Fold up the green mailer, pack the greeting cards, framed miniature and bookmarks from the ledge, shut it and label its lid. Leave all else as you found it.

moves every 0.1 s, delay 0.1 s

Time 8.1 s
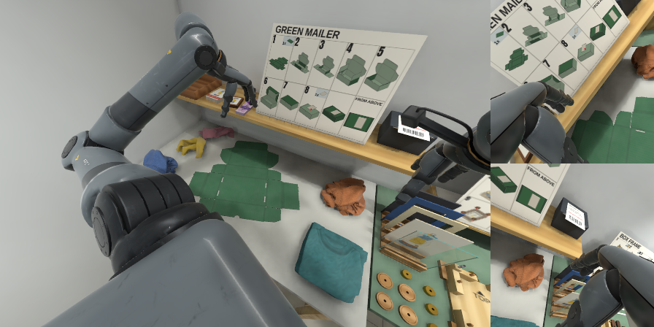C547 R584566300500600500579500562096t517487622i529606624m506607625r482607621e610533209 L494566375500600500421500438096t517513622i529394624m506393625r482393621e411566320 E552547

hold
R500497500 L500497500
R500490500e500491500 L500490500e500491500
R500482500e500482500 L500482500e500482500
R500476499e500477500 L500476499e500477501
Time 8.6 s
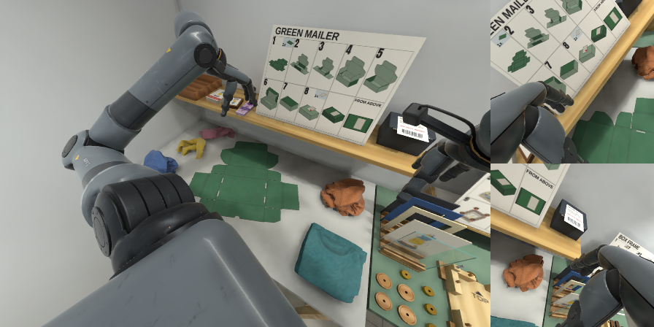C547 R584565300500600500579500562096t517487622i529606624m506607625r482607621e610532209 L494565375500600500421500438096t517513622i529394624m506393625r482393621e411566320 E552547

R500476499e500478500 L500475499e501478502
R500476500e500478500 L500476500e501478501
R500480500e500479500 L500480500e499479499
R500487500e501483499 L500487500e498483497
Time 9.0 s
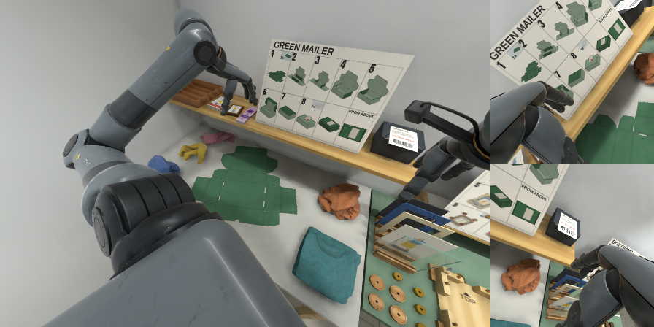C547 R584564300500600500579500562096t517487622i529606624m506607625r482607621e610532209 L494565375500600500421500438096t517513622i529394624m506393625r482393621e411566321 E552547

hold
hold
hold
hold
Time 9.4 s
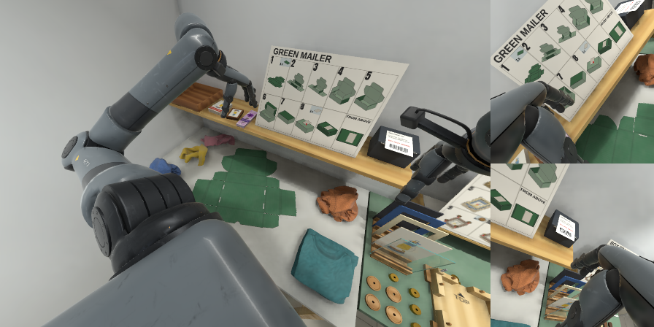C547 R584566300500600500579500562096t517487622i529606623m506607625r482607621e610533209 L494566375500600500421500438096t517513622i529394623m506393625r482393621e411566320 E552547

R500499500
hold
L500504500500501501500
L500513500499503502500e501507499
L500524500498506503500e502513498
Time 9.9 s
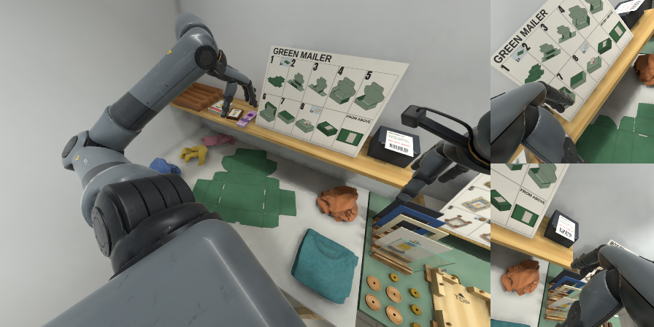C547 R584566300500600500579500562096t517487622i529606623m506607625r482607621e610533209 L494567375499600500421499439096t517513622i529394623m506393625r482393621e411567320 E552547

L502535498497510504500e504520497
L505546495497514504500e507525496
L509554491496518504500e509530495
L515560484496521504500e513533495
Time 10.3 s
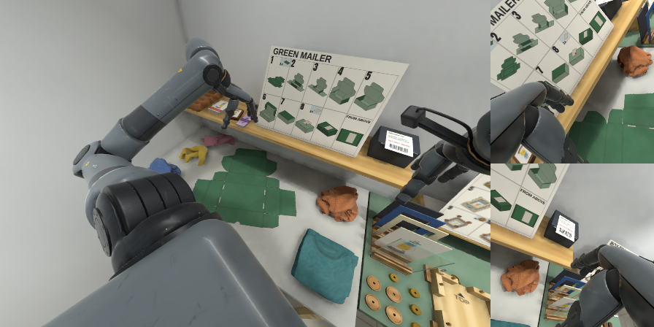C547 R584566300500600500579500562096t517487622i529606623m506607625r482607621e610533209 L495585373493600496412492454096t517513622i529394623m506393625r482393621e414578319 E552547

L521563477496525504500e516535495
L528563469496529502500e520536494
L535560462497531500500e524537493
L540555455498532498500e526536492
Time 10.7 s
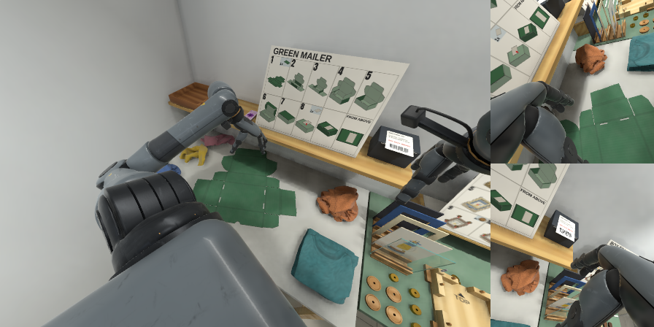C547 R584566300500600500579500562096t517487622i529606623m506607625r482607621e610533209 L505612362486599494401486492096t517513622i529394623m506393625r482393621e422593316 E552547

L542547450498533496500e527533492
L542538449499532494500e527528492
L540530450500529493500e526524491
L535522453500526493500e524520492
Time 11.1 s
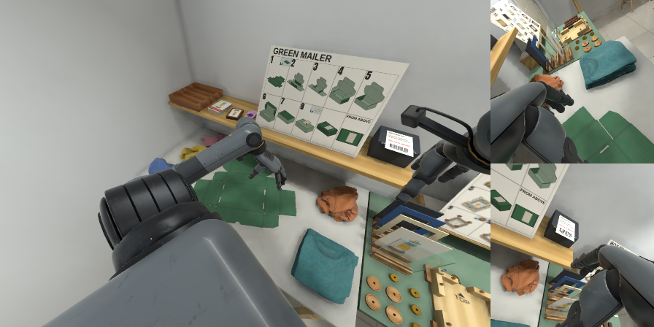C547 R584566300500600500579500562096t517487622i529606623m506607625r482607621e610533209 L523631341491600498408492539096t517513622i529394623m506393625r482393621e434606313 E552547

L529515459500522493500e520516493
L522510468500517494500e516512494
L513506479500511496500e510507496
L506502490500505498500
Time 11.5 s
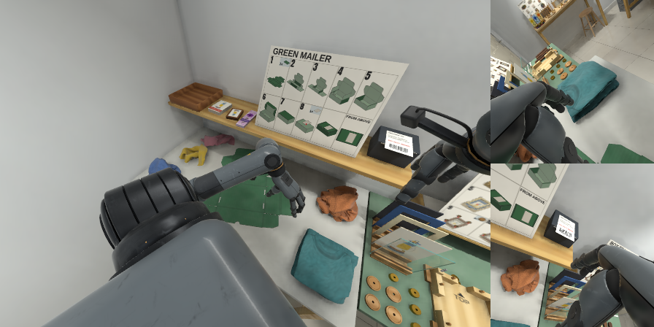C547 R584566300500600500579500562096t517487622i529606623m506607625r482607621e610533209 L535637325499600500424499565096t517513622i529394623m506393625r482393621e441611311 E552547

hold
L500500500
hold
hold
hold
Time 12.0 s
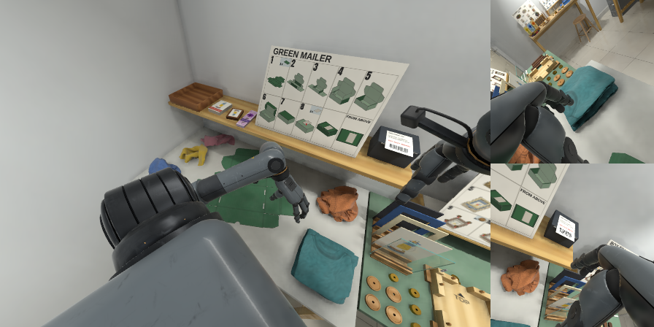C547 R584566300500600500579500562096t517487622i529606623m506607625r482607621e610533209 L536637324500600500425500566096t517513622i529394623m506393625r482393621e441611311 E552547

R498503500500501502500
R495509499501501505500
R491515498502502509500
R486520497502504513500
R481524497503506518500e503518495
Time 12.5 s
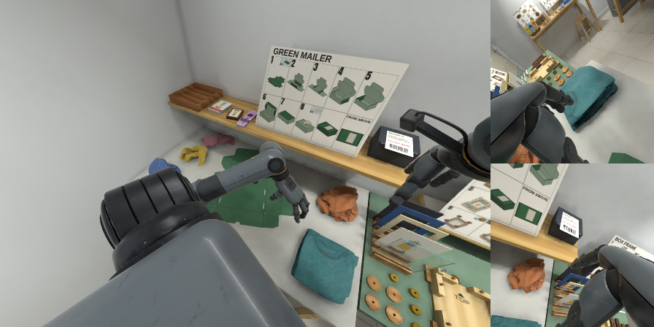C547 R581570300490599502580507560096t517487622i529606623m506607625r482607621e611537208 L536637324500600500425500566096t517513622i529394623m506393625r482393621e441611311 E552547

R475527496503507522500e504522491
R469528495503509526500e503524491
R461526495504511532500e503530487
R453519496504513539500e501534487
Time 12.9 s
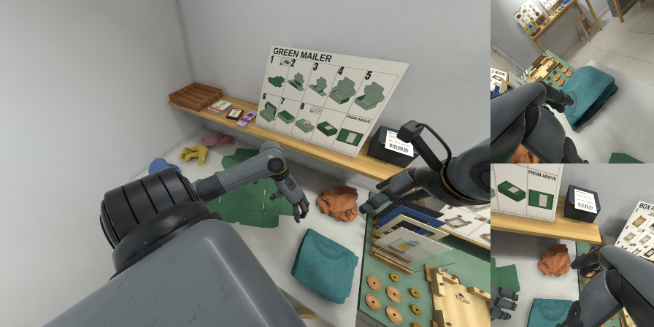C547 R568581298457590509580532551096t517487622i529606623m506607625r482607621e613548204 L536637324500600500425500566096t517513622i529394623m506393625r482393621e441611311 E552547

R447509498504515546500e499537485
R445495501503518552500e497539484
R450479504502521556500e494539484
R461465508500523559500e492539483
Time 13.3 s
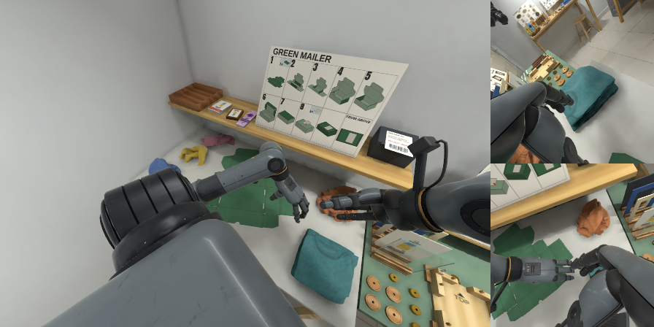C547 R544582299414542530551578537096t517487622i529606623m506607625r482607621e612564198 L536637324500600500425500566096t517513622i529394623m506393625r482393621e441611311 E552547

R476454511498524562500e490537482
R495450513495525564500e488537480
R516452514493526565500e486536478
R535459514490527567500e483536478
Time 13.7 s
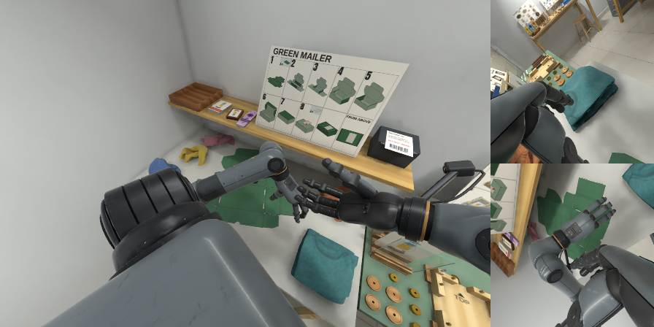C547 R537560305429466561478594526096t517487622i529606623m506607625r482607621e607579190 L536637324500600500425500566096t517513622i529394623m506393625r482393621e441611311 E552547

R552471513488527569500e480535478
R565488510486526570500e478534477
R573508505485526569500
R576527499484526569500
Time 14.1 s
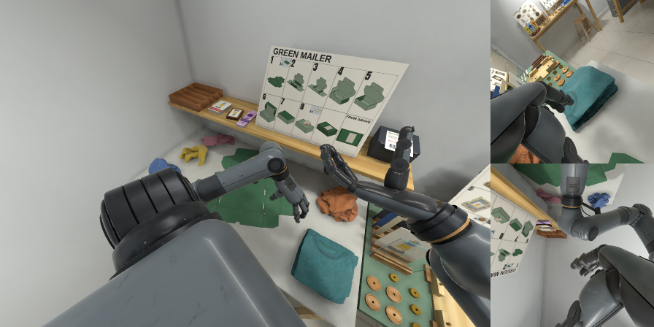C547 R563549311509448585415541534096t517487622i529606623m506607625r482607621e599591180 L536637324500600500425500566096t517513622i529394623m506393625r482393621e441611311 E552547

R572545492485526567500
R563560485485526564500
R552571478484526561500
R539577471484525558500
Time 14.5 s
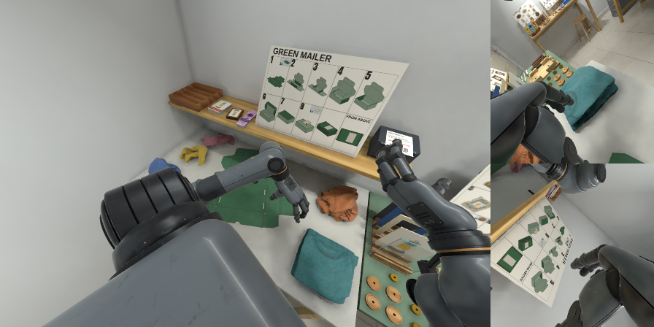C547 R594572306565509575430470564096t517487622i529606623m506607625r482607621e588601170 L536637324500600500425500566096t517513622i529394623m506393625r482393621e441611311 E552547

R526580466485525554500
R512577463485524548500
R501572461485523544500
R493564461485522539500
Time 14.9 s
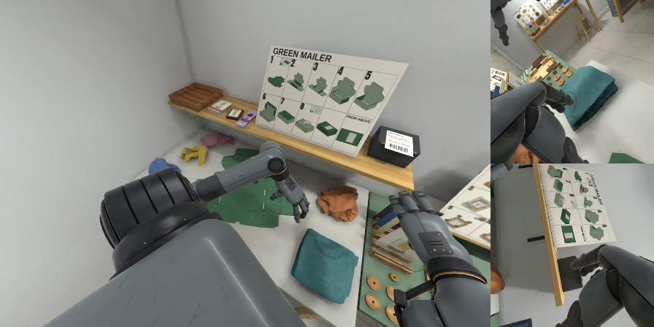C547 R603608290554572543490455588096t517487622i529606623m506607625r482607621e576606162 L536637324500600500425500566096t517513622i529394623m506393625r482393621e441611311 E552547

R488556462486519534500e482504487
R484546465487517529500e485501488
R484537470488514524500
R485529475490511519500
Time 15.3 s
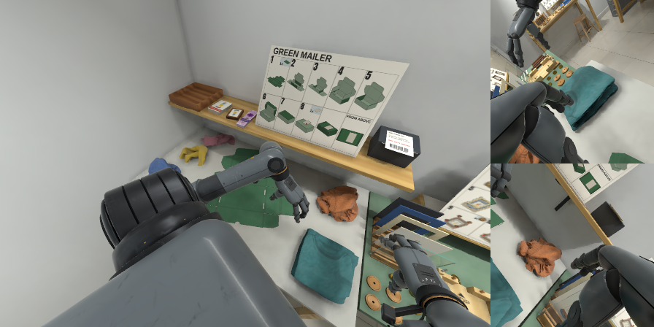C547 R596632274520597516532478592096t517487622i529606623m506607625r482607621e568608156 L536637324500600500425500566096t517513622i529394623m506393625r482393621e441611311 E552547

R487521481492508514500
R490513487495506509500
R495506493497503504500
R498502498
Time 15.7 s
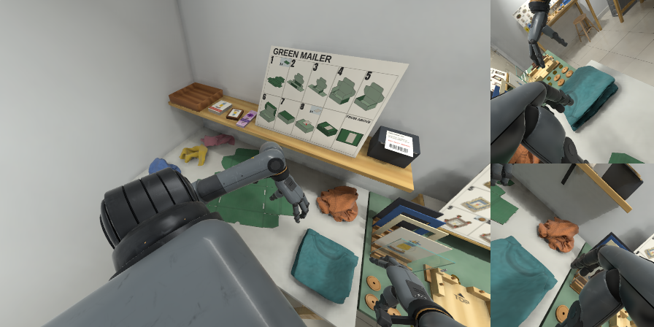C547 R591640266503600506545494589096t517487622i529606623m506607625r482607621e565609154 L536638324500600500425500566096t517513622i529394623m506393625r482393621e441611311 E552547

hold
hold
hold
B500500499
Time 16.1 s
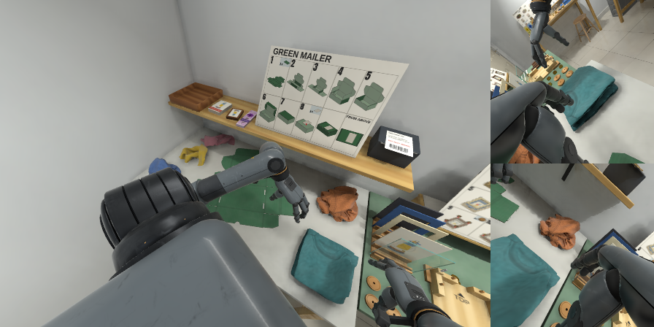C547 R591640266503600505545495589096t517487622i529606623m506607625r482607621e565609154 L536638324500600500425500566096t517513622i529394623m506393625r482393621e441611311 E552547

B500500495
B500500487
B500500477
R501500499 L501500499 B500500468
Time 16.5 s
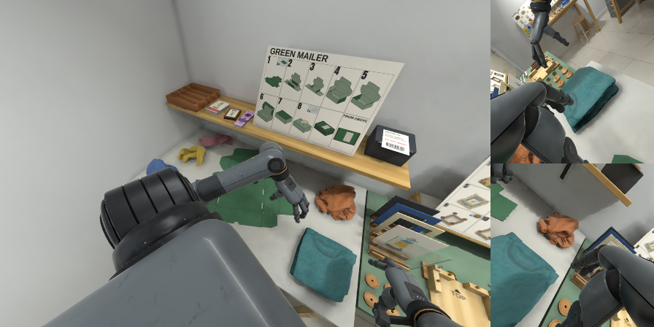C547 R591640266503600505545495589096t517487622i529606623m506607625r482607621e565609154 L536638324500600500425500566096t517513622i529394623m506393625r482393621e441611310 E552547

B500500460
B500500453
R500500499500501501500 L500500499500501500500 B500500447
B500500441
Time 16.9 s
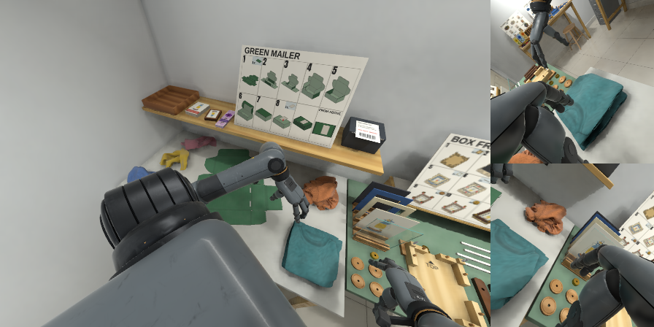C547 R591640266502600505545495589096t517487622i529606623m506607625r482607621e565609154 L536638324500600500426500567096t517513622i529394623m506393625r482393621e441611311 E552547

R500500499500500500500 L500500500 B500500436
B500500430
B500500425
L501499499 B500500422
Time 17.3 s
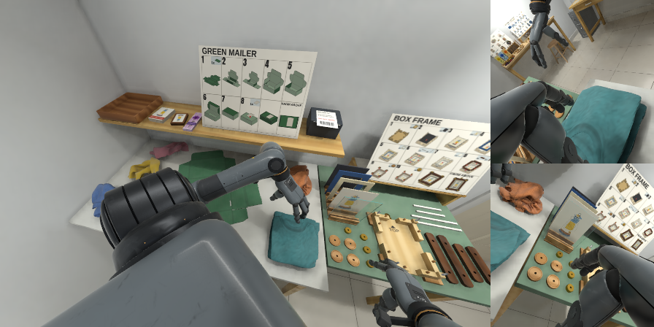C547 R591640265502600504545495589096t517487622i529606623m506607625r482607621e565609154 L536638324500600500426500567096t517513622i529394623m506393625r482393621e441611311 E552547

B500500419
B500500417
B500500415
B500500415
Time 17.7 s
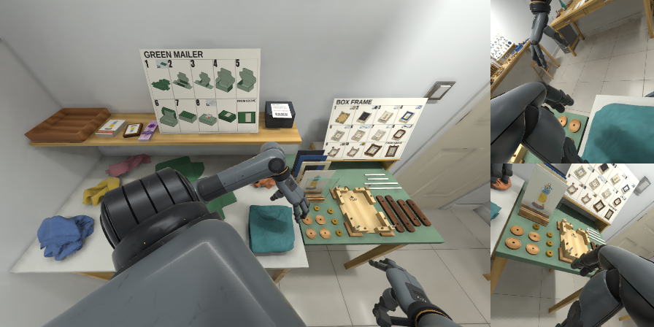C547 R591640265502600505545495589096t517487622i529606623m506607625r482607621e565609154 L536637324500600500426500567096t517513622i529394623m506393625r482393621e442611311 E552547

B500500416
B500500418
B500500420
B500500424
